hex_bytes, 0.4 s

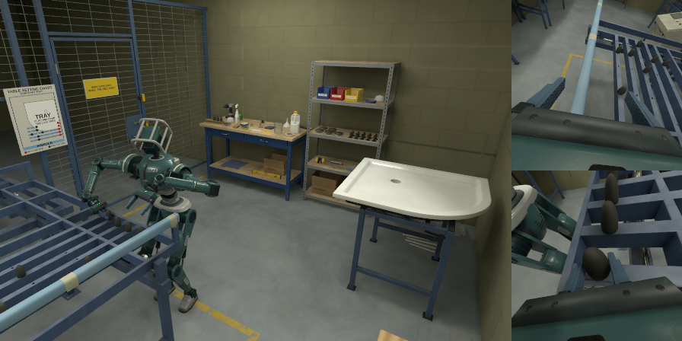R -1006 1108 1906, 78 57 -25, -31 0 -95, 40. L -637 822 1482, -47 52 -71, -83 -1 55, 110. Base. Camera 1141, 0 37 93, 100 0 0

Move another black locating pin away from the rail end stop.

78F803842800800800FE7800800800800800800000800800800
